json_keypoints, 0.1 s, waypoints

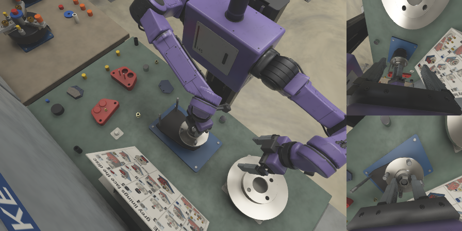R 375 157 147, 0 0 -100, 34 94 0, 38. L 355 355 253, 9 -46 -88, 98 18 0, 94. Base. Camera 676 293 888, -34 -28 -90, -71 70 5
{"right": {"points": [375.4, 157.3, 267.0, 365.5, 130.3, 147.0, 385.0, 184.4, 147.0]}, "left": {"points": [345.0, 410.1, 359.3, 411.3, 364.7, 253.5, 299.1, 344.6, 253.2]}, "base": [0.0, 0.0, 0.000]}

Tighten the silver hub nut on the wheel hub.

{"right": {"points": [376.4, 157.9, 266.9, 388.5, 131.9, 146.9, 363.9, 184.0, 146.9]}, "left": {"points": [345.3, 409.8, 358.8, 411.6, 364.4, 253.0, 299.4, 344.3, 252.7]}, "base": [0.0, 0.0, -0.001]}
